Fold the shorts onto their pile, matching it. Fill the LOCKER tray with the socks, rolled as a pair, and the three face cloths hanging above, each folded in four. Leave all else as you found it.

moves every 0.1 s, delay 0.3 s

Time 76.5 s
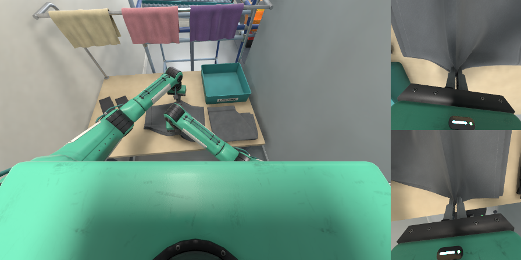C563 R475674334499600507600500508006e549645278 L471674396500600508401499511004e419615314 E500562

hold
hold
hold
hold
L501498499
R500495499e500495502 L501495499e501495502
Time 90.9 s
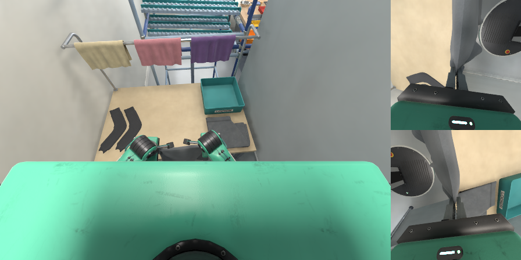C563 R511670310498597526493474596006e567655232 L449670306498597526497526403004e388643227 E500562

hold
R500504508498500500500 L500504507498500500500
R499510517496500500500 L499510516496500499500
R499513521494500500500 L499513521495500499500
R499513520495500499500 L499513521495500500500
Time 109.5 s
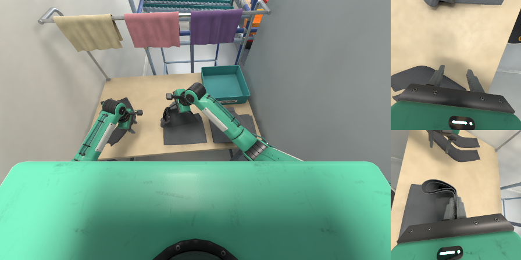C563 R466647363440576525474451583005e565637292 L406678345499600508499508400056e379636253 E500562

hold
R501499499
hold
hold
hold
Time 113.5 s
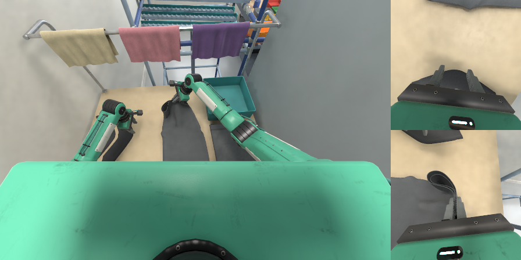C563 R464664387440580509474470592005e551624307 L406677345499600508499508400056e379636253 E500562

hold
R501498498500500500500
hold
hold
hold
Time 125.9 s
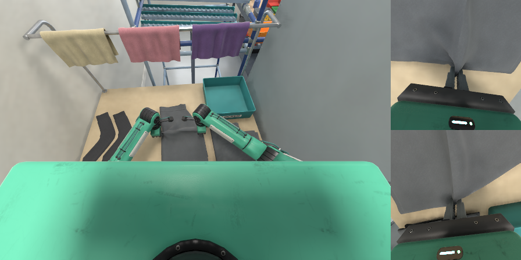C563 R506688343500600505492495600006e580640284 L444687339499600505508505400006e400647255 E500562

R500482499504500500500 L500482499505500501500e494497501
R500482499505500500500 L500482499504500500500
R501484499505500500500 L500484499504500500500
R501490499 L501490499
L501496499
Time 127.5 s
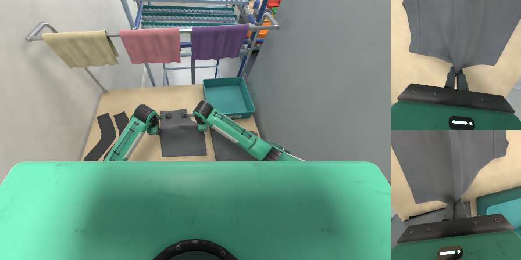C563 R506673343499599517493483598006e583641284 L444673339498599517507517402006e397647254 E500562

R501479499e500479500 L501478499e500480501
R501479499e500479500 L500479499e500479501
R500477499e500478500 L500477499e500479501
R500478499e500479500 L500478499e500479501
R500480499e500479500 L501479499e501480500
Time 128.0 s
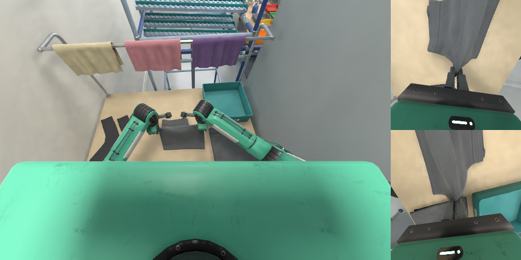C563 R506672343499599517493483598006e583641284 L444672339498599517507517402006e397647254 E500562

R501480499e501479500 L501480499e501479500
R501483499e501479499 L501483499e500479499
R501490498e501486499 L500490499e500486499
hold
hold
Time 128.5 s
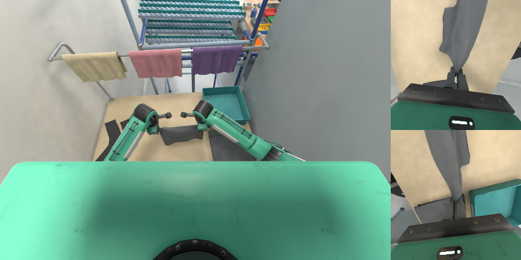C563 R506672343499599517493483598006e583639284 L444672339499599517507517402006e397646254 E500562

R500498500 L501498499
L501498499501500500500
hold
hold
hold
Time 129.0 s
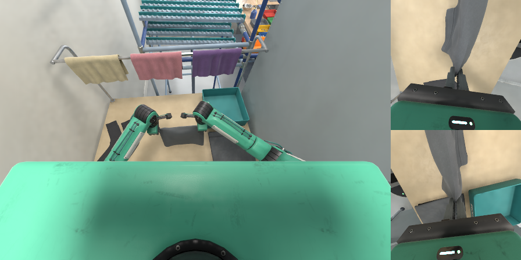C563 R506674343499599517493483598006e583640284 L444674339498599517507517402006e397646254 E500562

hold
R503489500504500501500 L503488500504501500500
R505478501508500500500 L505478501508502500500
R507474501510500500500 L506474500510502500500
R506474501510501500500 L506474500510502500500
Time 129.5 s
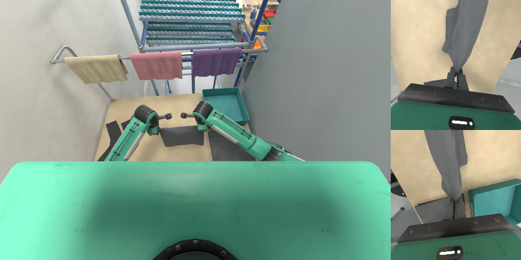C563 R506674343499599517493483598006e583640284 L444674339498598517507518402006e397646253 E500562

R506474502509501500500 L505474501510502500500
R506474502509500499500 L505474501509502500500e494497503
R505474502510500499500 L505474501509502500500
R505476502509501500500 L505475501509502500500
R504485500505500500500 L504485500506502500500
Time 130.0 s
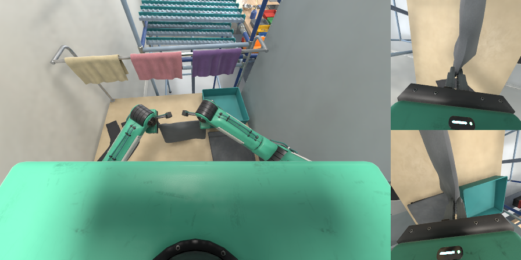C563 R509660345499594535493465594006e587638285 L446660340500594535504535406006e396646252 E500562

R502494499502500500500 L502494499
L501498499501500500500
hold
L500499499
hold
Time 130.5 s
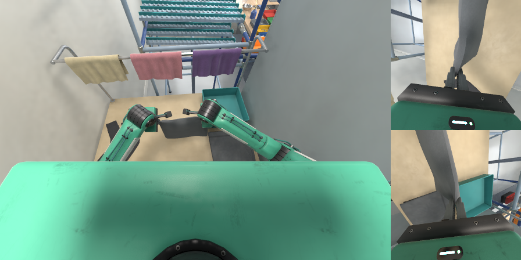C563 R511652345500590544494456590006e590636286 L448652341501590544501544410006e394645253 E500562

hold
hold
hold
hold
R501498500
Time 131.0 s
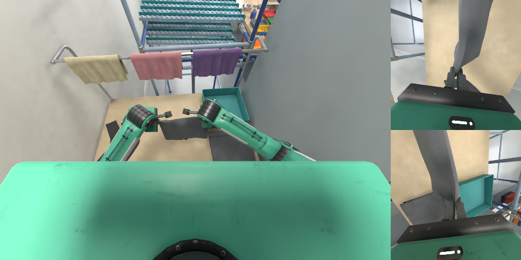C563 R511652345500590544494456590006e590636286 L448652341501589545501545411006e394645253 E500562

R501498501 L501499501 B499500500
R500499502 L500499503 B497500500
R500499503 L500498504 B495500500
R500498505 L500498504 B493500500
R500499507 L500498506 B492499500
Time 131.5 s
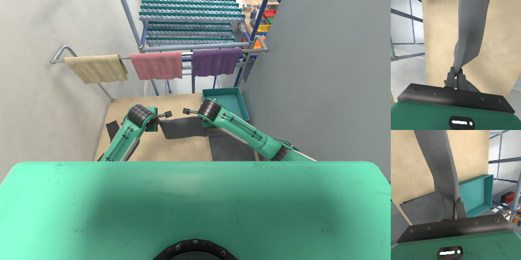C563 R511652346500590544494456590006e590636286 L448652341500589545501545411006e394645253 E500562

R500499509 L500499508 B490499500
R501499510 L501499511 B489499500
R501499512 L500498512 B487500500
R500498513 L499498512 B486500500
R499498513 L499498513e501497514 B485499500
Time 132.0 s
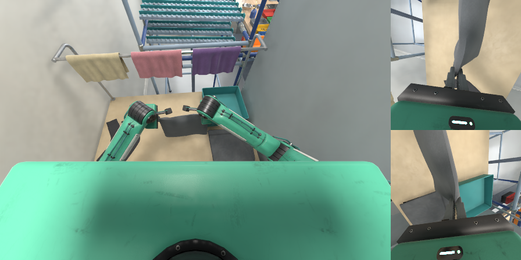C563 R511652350500590544494456590006e589635288 L448652345501590545501545410006e395645256 E500562

R499498513 L499499514 B485499500
R500499515 L500499515 B484499500
R500499515 L500498515 B484499500
R500499515 L500498514 B484499500
R500498515 L500498514 B484500499
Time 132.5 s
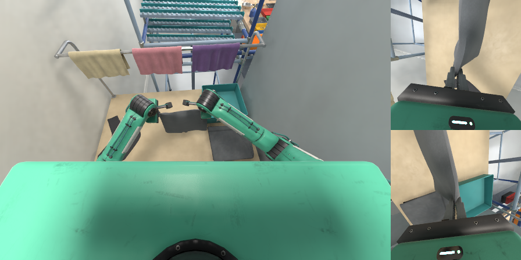C563 R510652358500590544494456590006e588633292 L447652354500590545501545410006e396644262 E500562

R499498514 L500499514 B484500499
R499498513 L499498514 B485499500
R500499513 L499498513 B485499500
R501499513 L500498513 B486499500
R500498512 L501498512e501495512 B487499500
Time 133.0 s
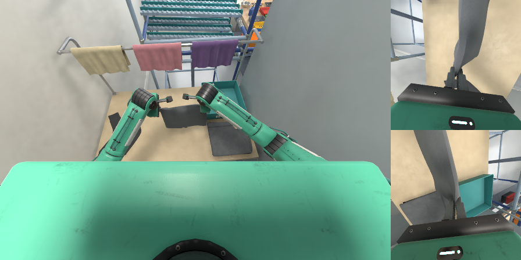C563 R510652367500590544493456590006e585631296 L447652362501590545501545410006e399643268 E500562

R500498510 L500499510 B489499500
R500499508 L500499508 B490500500
R500499507 L500499507 B492500500
R500498506 L500498505 B493500500
R500499504 L500498504 B495500500
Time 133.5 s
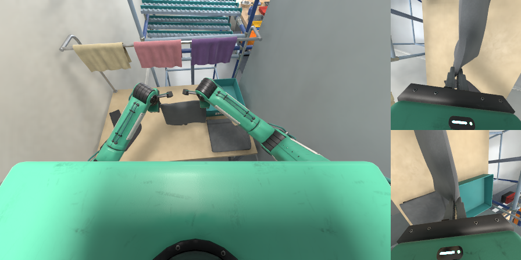C563 R510652373500590544494456590006e583629298 L447652369500589545501545411006e400641273 E500562

R501499501 B497500500
hold
hold
R500499499
hold
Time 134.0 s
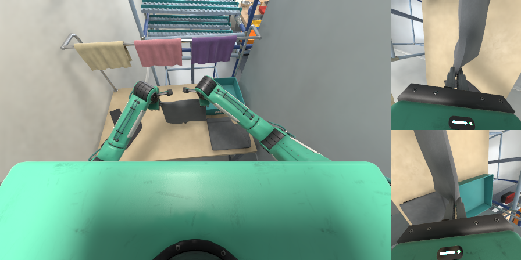C563 R510652377500590544494456590006e582628300 L447652372501589545501545411006e401641275 E500562

hold
hold
hold
hold
hold
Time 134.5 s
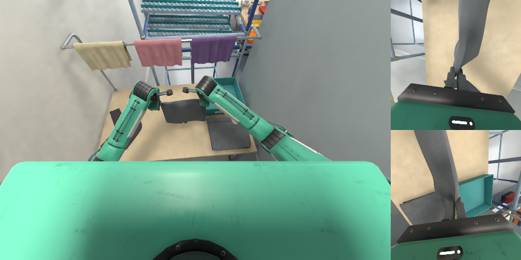C563 R510652376500590544494456590006e582628300 L447652371501589545501545411006e401641275 E500562

Re496503498
Re484513489
Re473522481
Re467524477
Re464521477
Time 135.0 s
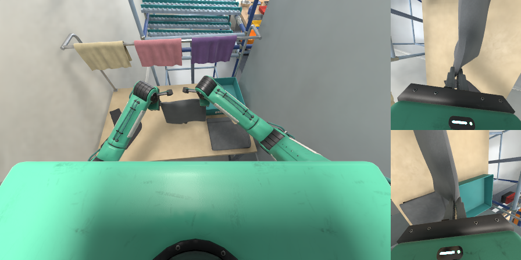C563 R510652376500590544493456590006e582629299 L447652371500589545501545411006e401641275 E500562

Re462518477
Re460515478
Re462511480
Re475505488
hold
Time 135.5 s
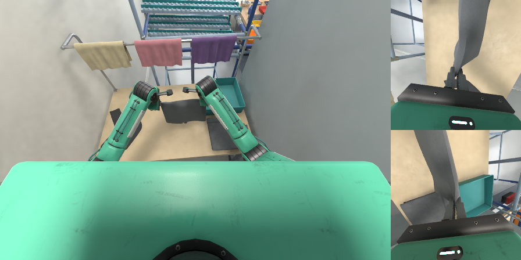C563 R510652376499590543494457590006e565640287 L447652371501589545501545411006e401641275 E500562

hold
hold
hold
hold
hold
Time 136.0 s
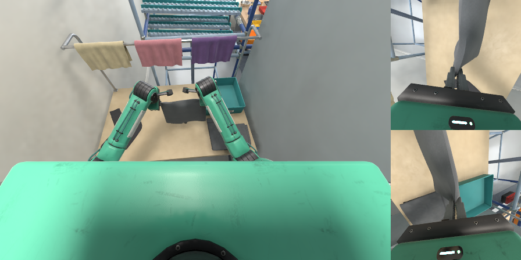C563 R510652376500590544494456590006e554644281 L447652371501589545501545411006e401641275 E500562

R514499502501501499500 L514499502501501499500
R528499504501501498500 L528499505501502499500
R535500506501501498500 L535499506501502499500
R535500506501501498500 L535499506501502499500
R533499505501501498500 L534498505501503498500e519499513
R532499505501501498500 L532498505501503498500e518498514
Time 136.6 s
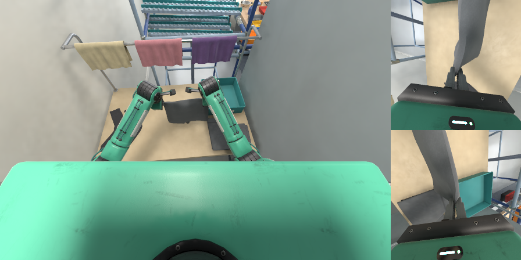C563 R515652378502590544494456589006e558644281 L453653373502589545500545411006e405641277 E500562

R532499505501501497500 L531499505501502498500e520499513
R532498505501502497500 L532498505501502498500e521499512
R533498506501502498500 L532498505501503498500
R533499506501501498500 L533498505501503499500
R532499506501501498500 L532498505501502499500
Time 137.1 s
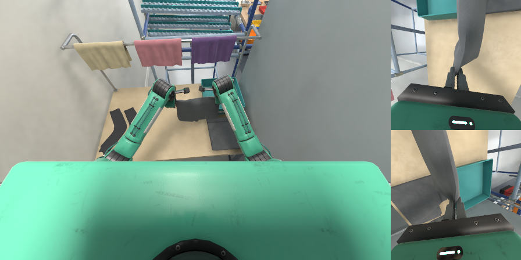C563 R533653381506589545493455589006e568644281 L470653376506589546498546411006e416641283 E500562

R532498505501501497500e513496501 L532499505501502498500
R531499505500501497500 L531498506501503498500
R531499505501502498500 L531497506501503498500
R531499506501501498500 L532498505501503498500e519495511
R532499505501501497500 L532499505501502498500e519494511
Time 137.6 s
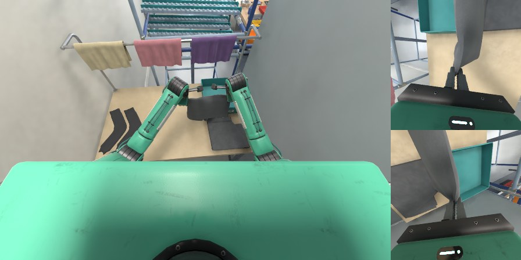C563 R548652384510588546494454589006e577642281 L486653379510588546495547412006e427640288 E500562

R532498505501501497500 L531499506501502498500e520493510
R532498505501501498500 L532498505501503498500e521493509
R532499505501502498500 L531498505502503498500e521492509
R531499505501502497500 L531498505e521492509
R531498505501501497500 L530498505501502498500
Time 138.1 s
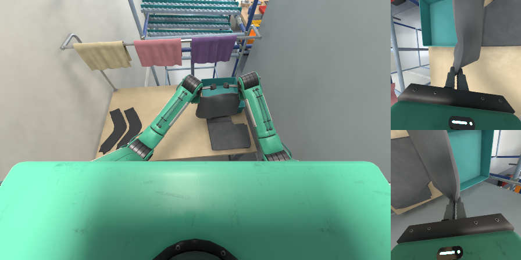C563 R566653388515587546493454589005e585640280 L503653383515587547493548413006e438637293 E500562

R529498504501501498500 L528498505501503498500
R518498502 L517498502
hold
hold
R497498498500500499500
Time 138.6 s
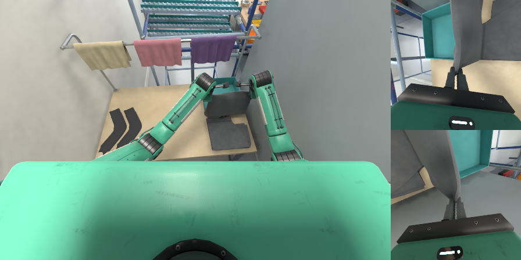C563 R585653391520586547494453588005e593638280 L522653387520586547490550414006e449633297 E500562

R499498499 L498499499
hold
hold
hold
hold
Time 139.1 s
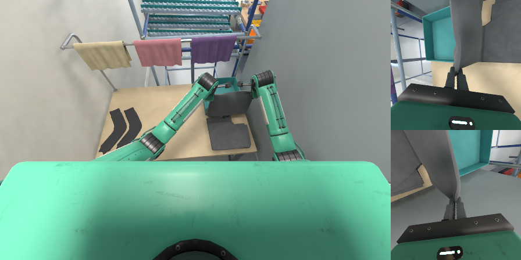C563 R586653391521586547494453588005e594637280 L523652387520586547489550414006e450633297 E500562

hold
hold
hold
hold
hold
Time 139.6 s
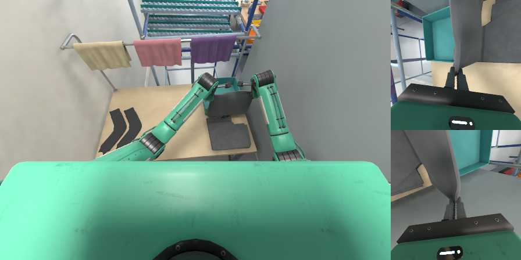C563 R586652391521586547494453588005e594637280 L523653387520586547489550414006e450633297 E500562

hold
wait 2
Re493501501
Re483505501
Re477508501
Re480507501
